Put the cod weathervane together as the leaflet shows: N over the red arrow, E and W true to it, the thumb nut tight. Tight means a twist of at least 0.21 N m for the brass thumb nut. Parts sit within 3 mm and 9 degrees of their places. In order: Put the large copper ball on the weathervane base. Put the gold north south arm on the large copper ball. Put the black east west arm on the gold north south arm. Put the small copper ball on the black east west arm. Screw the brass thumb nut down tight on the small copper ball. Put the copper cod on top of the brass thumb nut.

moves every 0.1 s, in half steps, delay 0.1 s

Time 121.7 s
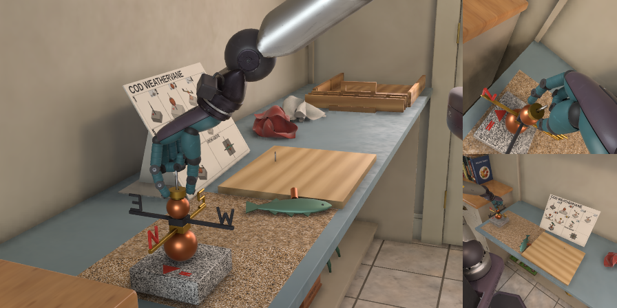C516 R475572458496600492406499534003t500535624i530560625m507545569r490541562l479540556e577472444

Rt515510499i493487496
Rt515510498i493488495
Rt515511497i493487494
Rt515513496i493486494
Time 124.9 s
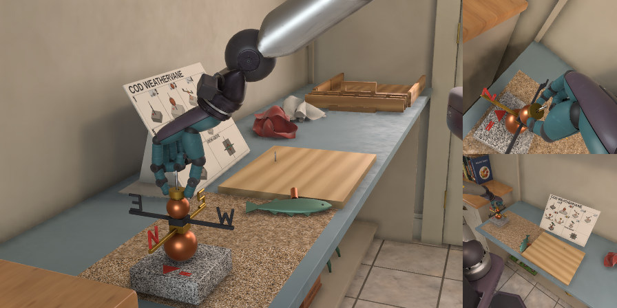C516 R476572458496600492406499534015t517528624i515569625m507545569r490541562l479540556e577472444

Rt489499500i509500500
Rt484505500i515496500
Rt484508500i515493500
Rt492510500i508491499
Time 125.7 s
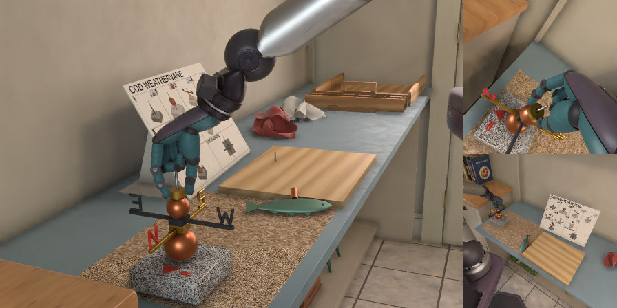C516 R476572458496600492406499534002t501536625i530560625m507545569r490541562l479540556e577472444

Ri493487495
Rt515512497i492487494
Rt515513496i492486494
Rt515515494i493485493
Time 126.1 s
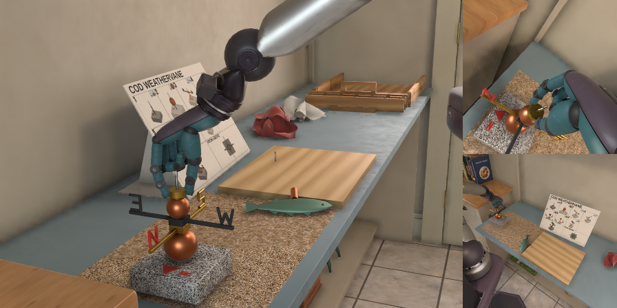C516 R475572458496600492406499534007t505533625i526563626m507545569r490541562l479540556e577472444

Rt514517494i494484494
Rt513518493
Rt512519493i497482494
hold
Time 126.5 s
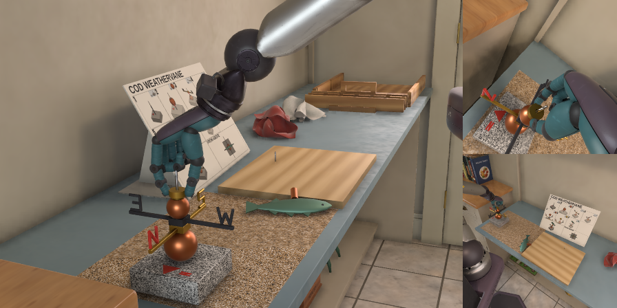C516 R475572458496600492406499534011t514529625i518566625m507545569r490541562l479540556e577472444

Rt502498499i498502500
Rt500495499i499505500
Rt498496500
Rt492498500i506502500
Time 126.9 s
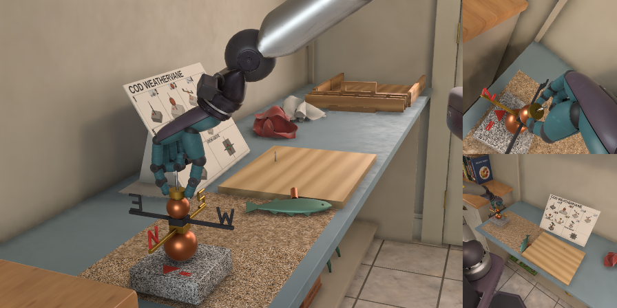C516 R476572458496600492406499534016t518527624i515569625m507545569r490541562l479540556e577472444

Rt485502500i512498500
Rt483507500i516494500
Rt488509500i511492500
Rt498511500i502489499
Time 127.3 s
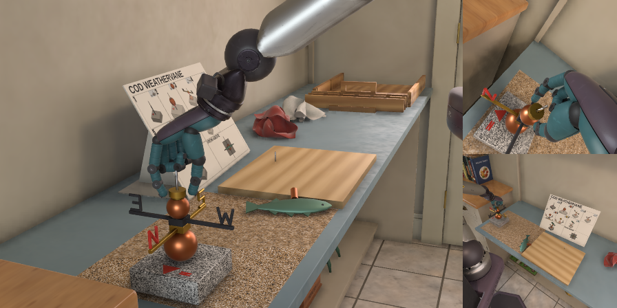C516 R476572458496600492406499534013t502529624i529567626m507545569r490541562l479540556e577472444

Rt508515498i494485496
Rt513517497i491483494
Rt515511498i493487495
hold
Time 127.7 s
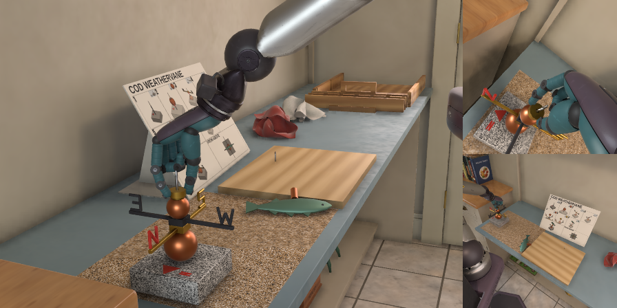C516 R475572458496600492406499534002t501536624i528561625m507545569r490541562l479540556e577472444

Rt515511497i494487495
Rt515513496i493486494
Rt515514495i493486494
Rt514516494i493485493
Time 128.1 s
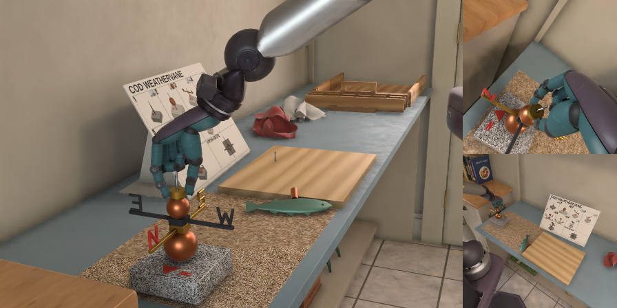C516 R475572458496600492406499534007t506532625i525563626m507545569r490541562l479540556e577472444

Rt513517494i494483494
Rt512518493
Ri498482494
Rt504499500i498501500
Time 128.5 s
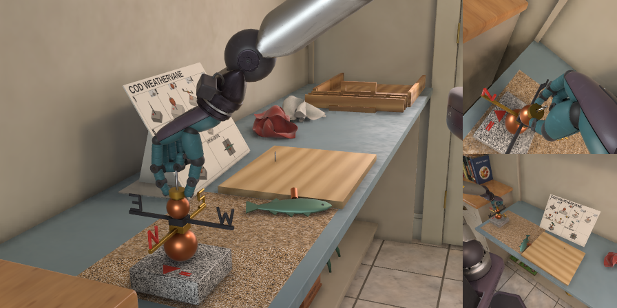C516 R475572458496600492406499534011t514530625i517566626m507545569r490541562l479540556e577472444

Rt502496500i498504500
Rt500496500i499505500
R502500502t495497500i503503500
Rt488500500i511499500
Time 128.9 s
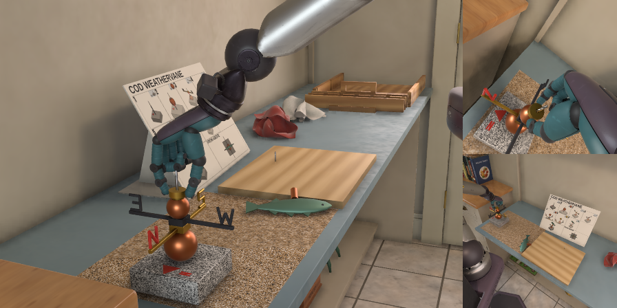C516 R476572458496600492406499534017t517526625i514570625m507545569r490541562l479540556e577472444

Rt484505500i516494500
Rt485508499i514492499
Rt494510499i506491499
Rt505514499i497487498
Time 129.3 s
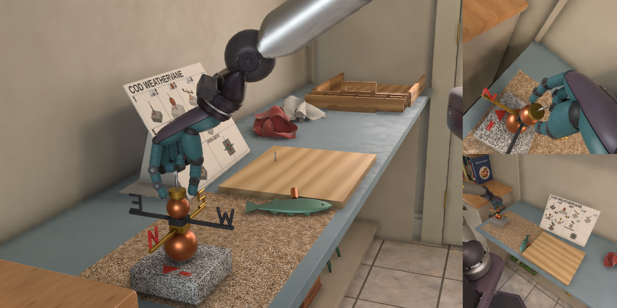C516 R475572458496600492406499534010t500531624i531564625m507545569r490541562l479540556e577472444

Rt513517498i492483495
Rt515511499i492487496
Rt515510498
Rt515511498i493487495
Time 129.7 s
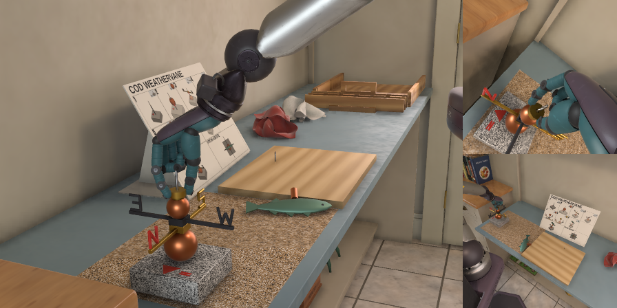C516 R475572458496600492406499534003t502535625i529560625m507545569r490541562l479540556e577472444

Rt514513496i493487494
Rt514514495
Rt514516494i493485493
Rt513517494i494484494
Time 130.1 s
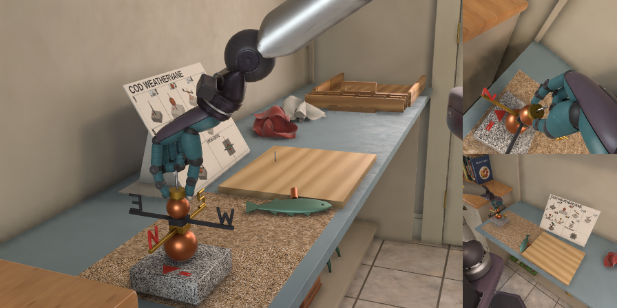C516 R475572458496600492406499534008t508531625i524564626m507545569r490541562l479540556e577472444

Rt512518493i495483494
Rt510519493
Rt503500499i497501500
Rt501497499i499503500
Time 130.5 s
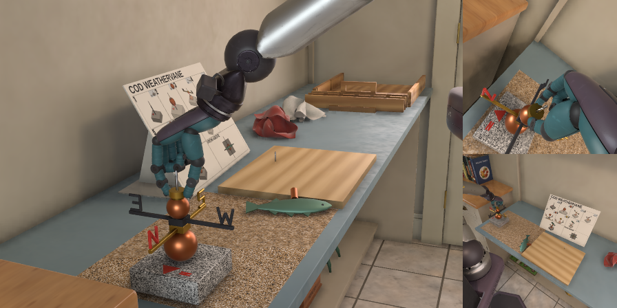C516 R475573458496600492406499534011t517529625i516565625m507545569r490541562l479540556e577473444

Rt500496499i499505500
Rt497496500i501503500
Rt491498500i508501500
Rt485503500i514497500
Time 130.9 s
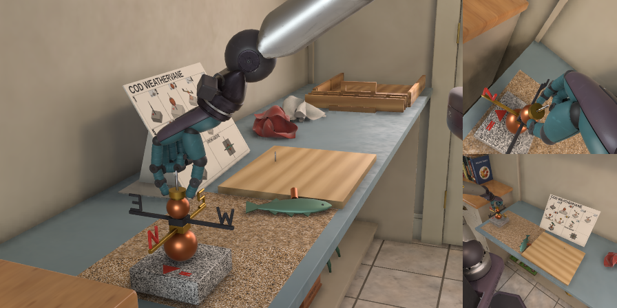C516 R476572458496600492406499534018t516525624i515570625m507545569r490541562l479540556e577472444

Rt484508500i516493500
Rt490509500i510492499
Rt501512500i500489498
Rt510516498i492484496
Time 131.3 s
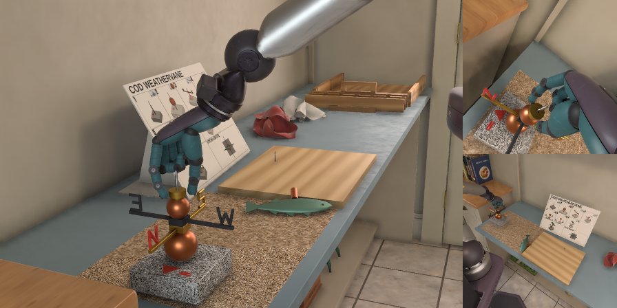C516 R475573458496600492406499534007t499532624i532563625m507545569r490541562l479540556e577473444

Rt514517497i491483494
Rt515511499i493487496
Rt515511498
Ri493487495
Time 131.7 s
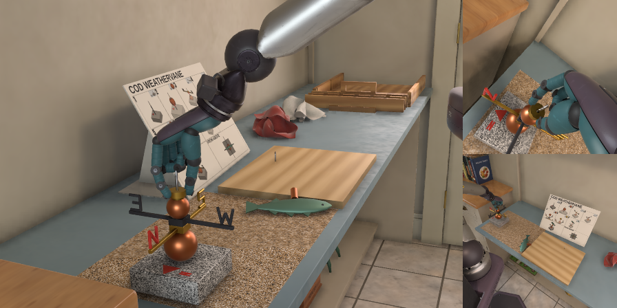C516 R476572458496600492406499534004t503535625i529561625m507545569r490541562l479540556e577472444

Rt513513496
Rt513515496i493486494
Rt513516495
Rt512517494
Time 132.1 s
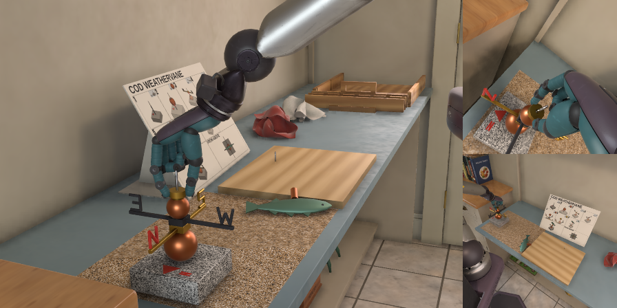C516 R475572458496600492406499534009t508531625i525563626m507545569r490541562l479540556e577472444

Ri496484494
Rt509518494
Rt499499499i498502499
Rt497496499i500505499
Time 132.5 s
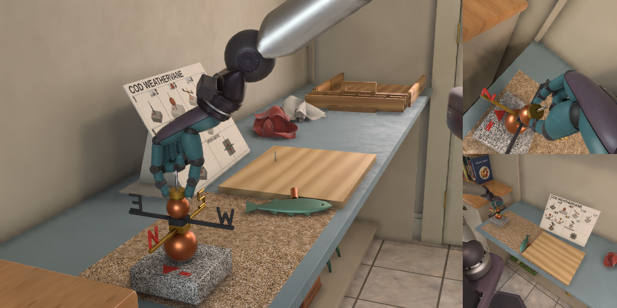C516 R475573458496600492406499534011t513529625i520565626m507545569r490541562l479540556e577472444

Rt496496499i502505500
Rt494499500i505502500
Rt491503500i508497500
Rt489506500i509494500
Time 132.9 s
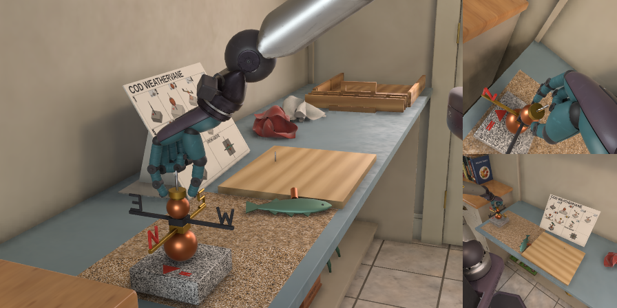C516 R476573458496600492406499534017t507526624i524570625m507545569r490541562l479540556e577472444

Rt492507500i507493500
Rt499509500i501492499
Rt509514499i495487497
Rt514517497i491483495
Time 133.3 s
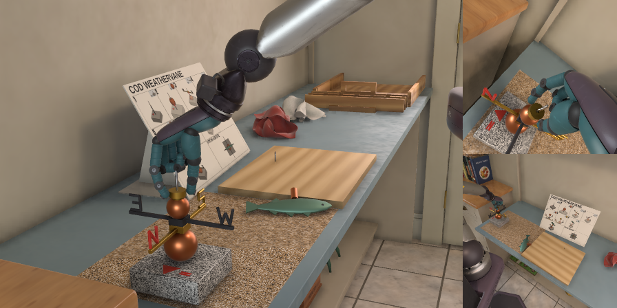C516 R475572458496600492406499534004t499534624i531561625m507545569r490541562l479540556e577473444

Rt516511499i493487496
hold
Rt514510499i494488496
hold
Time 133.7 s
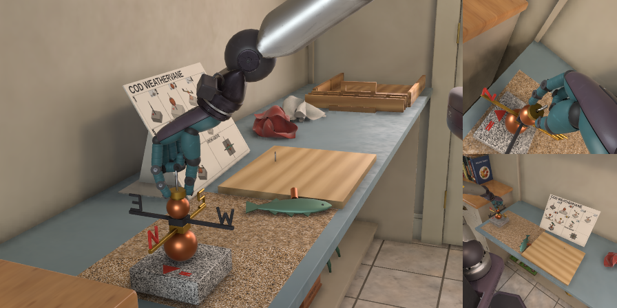C516 R475572458496600492406499534004t504535625i529561625m507545569r490541562l479540556e577472444

hold
hold
Rt512512497
hold
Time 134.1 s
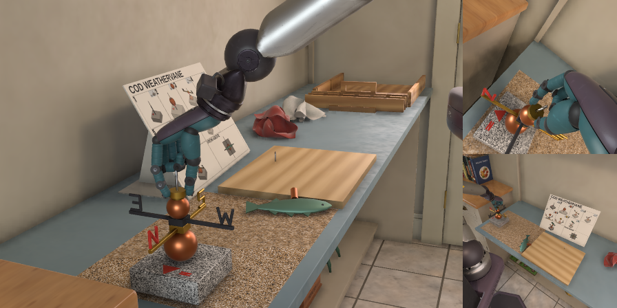C516 R475572458496600492406499534005t505533625i527562626m507545569r490541562l479540556e577472444

Rt512513497
Rt508517496i495485494
Rt502509498i499492497
Rt495501499i503500499
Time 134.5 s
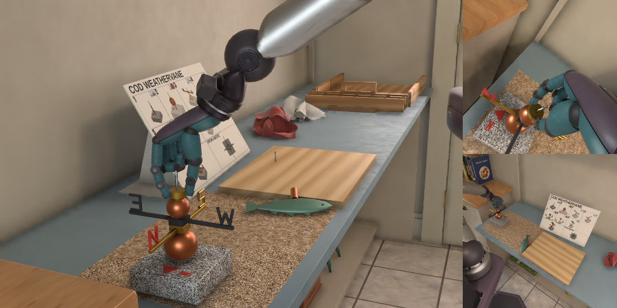C516 R475572458496600492406499534006t505533625i527562626m507545569r490541562l479540556e577472444

Rt495498500i504503500
Rt499495500i500506500
Rt506493500i493507500
Rt512493500i487507500
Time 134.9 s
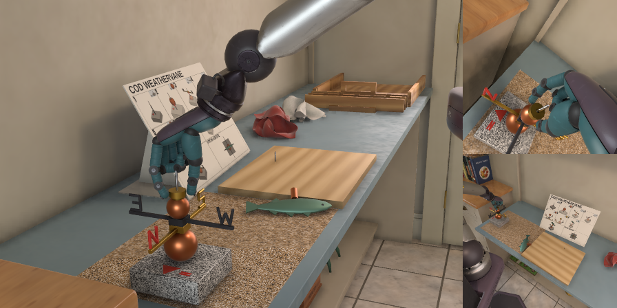C516 R476573458496600492406499534010t501531625i530565625m507545569r490541562l479540556e577473444

Rt513495500i487504500
Rt499500500i500499500m500500501
Rt503498500i497500500m500499504r500500502l500500502
Rt502498500i497500500r500499503
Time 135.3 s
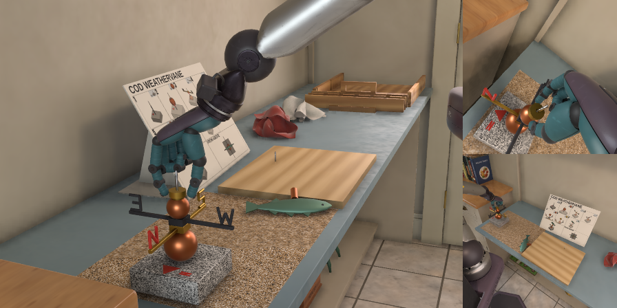C516 R475572458496600492406499534017t510526625i520570625m507545570r490541562l479540556e577473444

Rt506508500i495499500m500499504r500499503l500499503
Rt503507500i498496500
Ri499495500
Rt501501499i500495500
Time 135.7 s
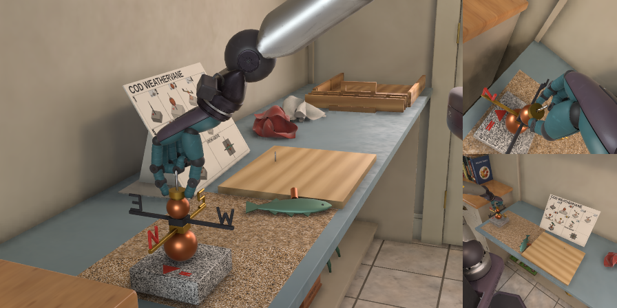C516 R476572458496600492406499534012t515529625i515569626m507544574r490540566l479539559e577472444

Rt501508498i501494499m500500499
Rt502515496i502488497m500500497r500500497l500500498
Rt502521494i502483495l501500497
Rt502520494m500500497
Rt502520494i502483495m500500497r500500497l501501498
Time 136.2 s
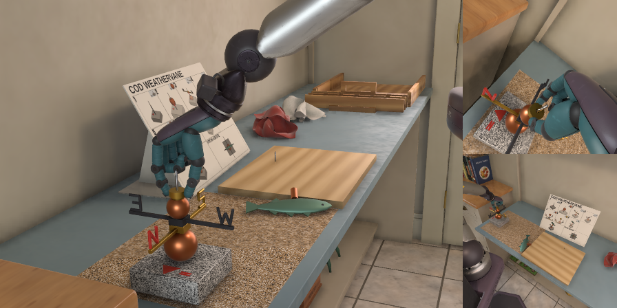C516 R476573458496600492406499534010t514530625i515567626m507544572r490540563l479539557e577472444

Rm500500497r500500497l500500498
Rm500500497l500500498
Rm500500497r500500497l500500498
hold
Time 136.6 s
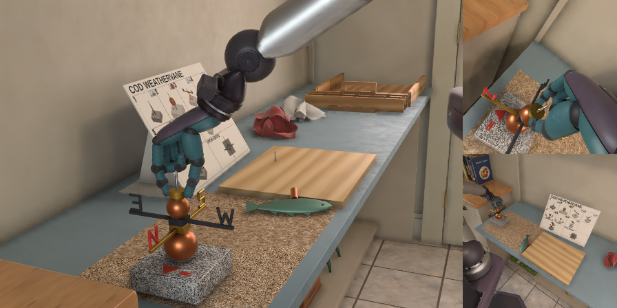C516 R476572458496600492406499534010t514531625i515567626m507544568r490540560l479540554e577472444

Rm500500497r500501497l500501498
hold
Rm500500497l500501498
Rr499501499
hold
Rm500501499r499501499l500501499
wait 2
Rt501511497i501489497m500499501r500500501l500499501
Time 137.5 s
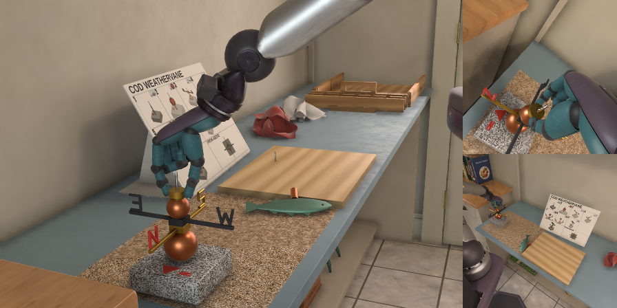C516 R476572458496600492406499534011t514531625i515567626m507545563r490542556l478542551e577472444

Rt500497500i500503500m500499503r500499502l500499502
Rt499495500i502505500r500499503
Rt494497500i507503500m500500503r500499503l501499502
Rt488502500i512499500m500500502l501500502
Rt485507500i514494500m500500502r500500502l501500502
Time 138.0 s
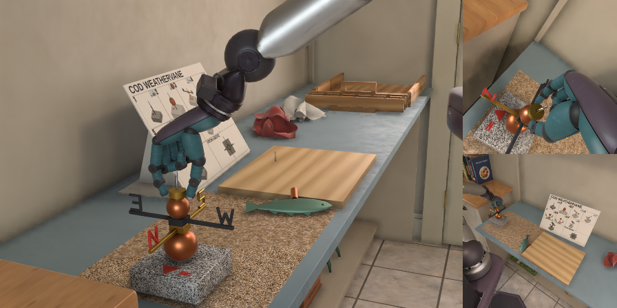C516 R475572458496600492406499534016t511526625i519571626m507544566r490541559l478541553e577472444

Rt489509499i510492500m500500502
Rt498511499i502490499r500500502
Rt509515499i495486497l500500501
Rt514517499i492483495m500500501
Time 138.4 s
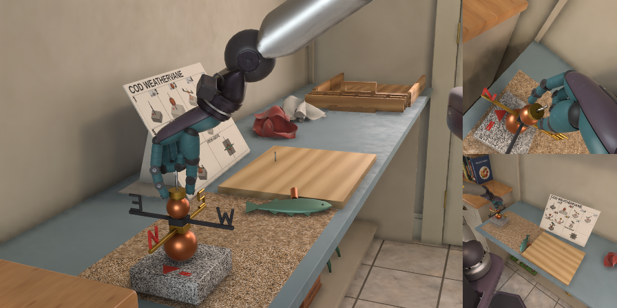C516 R475572458496600492406499534002t499536624i530561625m507544568r490541561l478541555e577472444

Rt516511500i493487496
Rt515511499m500500501
Rt515511498i493487495
Rt515513496i493487494r500500501
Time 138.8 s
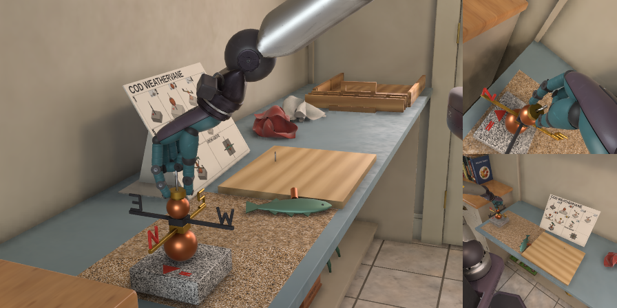C516 R475572458496600492406499534003t503535625i527562626m507544569r490541562l478541556e577472444

Rt515514495i493486494
Rt515516494i493485494
Rt515518494m500500501l501499501
Rt513519493i496483494
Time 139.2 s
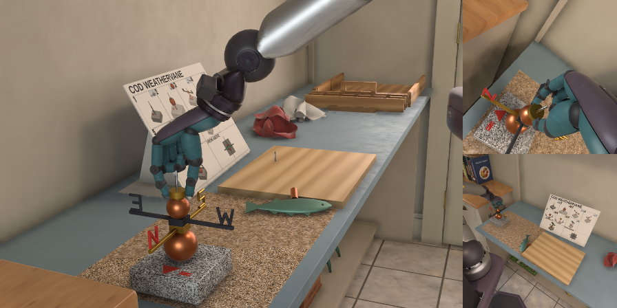C516 R475572458496600492406499534009t508531625i520565626m507544570r490540563l478541556e577472444

Rt512520493
Rt505500499i498502500
Rt504497499i499505500
Rt502496500i499505500
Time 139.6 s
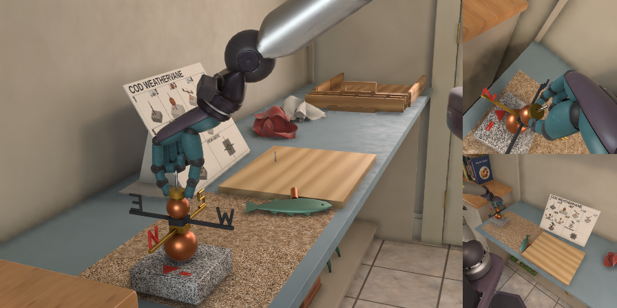C516 R475573458496600492406499534012t514529625i515567626m507544570r490540563l479540557e577472444

Rt497498500i503503500
Rt489500500i510500500
Rt484506500i515495500
Rt485508500i514492500
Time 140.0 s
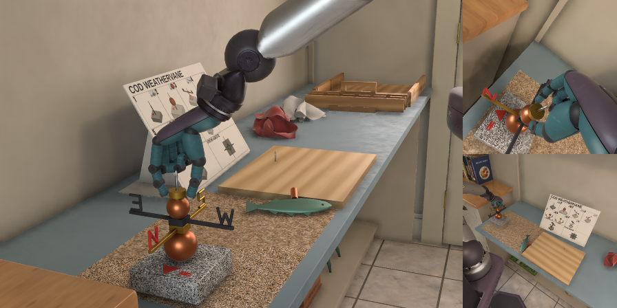C516 R475572458496600492406499534016t509527625i521570626m507544570r490540563l479540557e577472444

Rt493510499i506491499
Rt505514499i498487498
Rt513517498i492484495
Rt516511500
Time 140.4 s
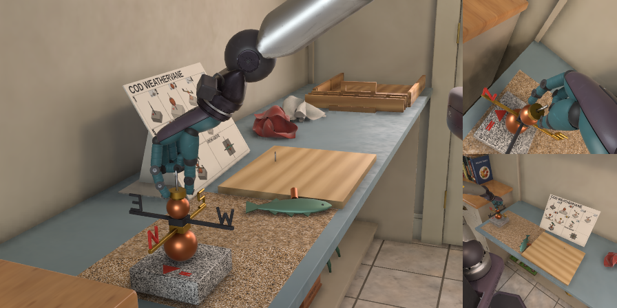C516 R475572458496600492406499534001t500537625i530561625m507544570r490540563l479540557e577472444

Ri493487496
Rt516511498i493487495
Rt516512497i493487495
Rt516514496i493486494
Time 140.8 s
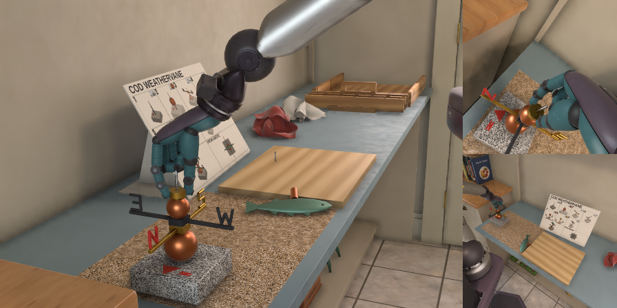C516 R475572458496600492406499534003t502535625i527562626m507544570r490540563l479540557e577472444

Rt516515495i493485494
Rt517516494
Rt516517494i495483494
Rt515518494
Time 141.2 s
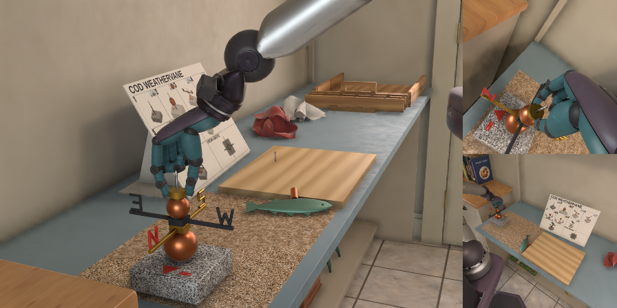C516 R475573458496600492406499534007t506532624i520565626m507544570r490540563l479540557e577472444

Rt509499500i496502500
Rt508497500i498504500
Rt508495500i499506500
Rt503497500i501504500
